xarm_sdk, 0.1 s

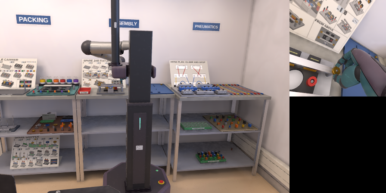R 487 92 85, 0 1 -100, 97 -24 0, 6, tips 10 34 123, 17 66 125, 7 45 63, -10 43 56, -22 42 51. Base. Camera -1489 188 472, 96 -15 -25, -15 -99 3
arm.set_servo_cartesian([486.6, 92.0, 84.9, 179.8, -0.4, 76.1])
arm.set_gripper_position(58)
arm.move_thumb(10.3, 34.0, 123.4)
arm.move_index(16.6, 66.4, 124.9)
arm.move_middle(6.6, 44.6, 63.1)
arm.move_ring(-10.0, 42.9, 55.9)
arm.move_little(-21.7, 41.5, 51.3)
base.move(0.0, 0.0, 0.0)

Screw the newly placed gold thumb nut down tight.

arm.set_servo_cartesian([486.4, 91.1, 85.2, 179.9, -0.3, 75.9])
arm.set_gripper_position(0)
arm.move_thumb(22.6, 59.4, 111.9)
arm.move_index(19.5, 40.9, 114.4)
arm.move_middle(6.6, 44.7, 63.2)
arm.move_ring(-10.2, 43.2, 55.6)
arm.move_little(-21.4, 41.5, 51.3)
